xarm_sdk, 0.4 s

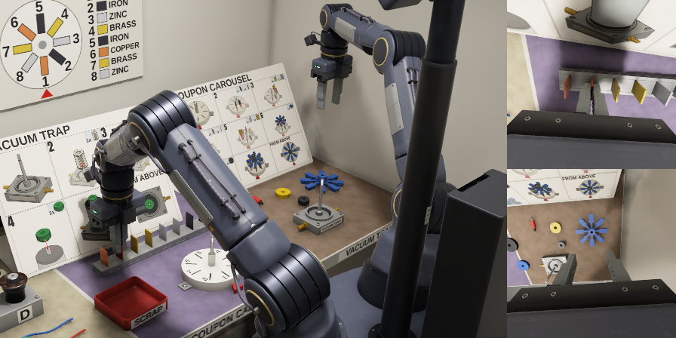R 546 -470 242, 0 0 -100, 0 -100 0, 50. L 576 173 48, 0 0 -100, -1 -100 0, 3. Base. Camera -566 938 930, 62 -64 -45, -70 -71 5
right.set_servo_cartesian([545.5, -470.3, 241.7, -179.9, -0.1, 0.0])
right.set_gripper_position(384)
left.set_servo_cartesian([575.9, 173.5, 48.4, -179.9, 0.1, -0.5])
left.set_gripper_position(27)
base.move(0.0, 0.0, 0.0)

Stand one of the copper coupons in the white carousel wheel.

left.set_servo_cartesian([575.9, 173.9, 59.5, -179.9, 0.1, -0.5])
left.set_gripper_position(0)
